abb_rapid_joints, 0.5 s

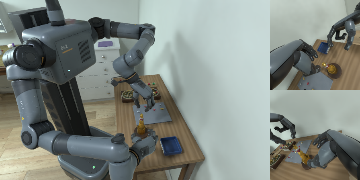R joints 21 28 -7 87 94 -81 1, 540 -116 880, -51 71 -49, 81 58 0, 51, tips 17 13 124, 27 81 125, 6 81 125, -13 40 67. L joints 76 44 -70 111 -132 85 -96, 494 -14 941, 0 0 -100, -100 -3 0, 25, tips 17 -26 123, 25 -68 124, 6 -68 124, -13 -40 67. Torso joints 643. Base. Camera 707 -515 1441, -36 72 -59, 89 45 0
T_ROB_R: MoveAbsJ [20.8,28.2,-7.2,87.0,94.3,-80.7,0.9], vmax, fine, tool0;
T_ROB_R: g_MoveTo 51.4;
T_ROB_R: Set_thumb [17.2,12.7,124.0];
T_ROB_R: Set_index [26.6,80.6,124.8];
T_ROB_R: Set_middle [5.6,80.8,124.7];
T_ROB_R: Set_ring [-13.1,40.2,66.6];
T_ROB_L: MoveAbsJ [75.6,44.5,-70.4,111.1,-131.7,85.2,-95.5], vmax, fine, tool0;
T_ROB_L: g_MoveTo 25.3;
T_ROB_L: Set_thumb [17.0,-26.4,123.1];
T_ROB_L: Set_index [25.5,-68.3,124.4];
T_ROB_L: Set_middle [5.6,-68.1,124.4];
T_ROB_L: Set_ring [-13.1,-40.1,66.6];
Set_torso [643.4];
Set_base [0.0,0.0,0.0];

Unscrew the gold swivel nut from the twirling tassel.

T_ROB_R: MoveAbsJ [28.3,19.8,-9.4,67.2,100.8,-86.2,-6.4], vmax, fine, tool0;
T_ROB_R: g_MoveTo 51.2;
T_ROB_R: Set_thumb [17.2,13.0,124.0];
T_ROB_R: Set_index [26.7,79.8,124.8];
T_ROB_R: Set_middle [5.6,80.5,124.6];
T_ROB_R: Set_ring [-13.0,40.2,66.3];
T_ROB_L: g_MoveTo 26.7;
T_ROB_L: Set_thumb [17.3,-25.3,123.3];
T_ROB_L: Set_index [25.3,-68.9,124.5];
T_ROB_L: Set_middle [5.6,-68.8,124.1];
T_ROB_L: Set_ring [-13.1,-40.1,67.2];
Set_base [-0.1,0.0,0.0];
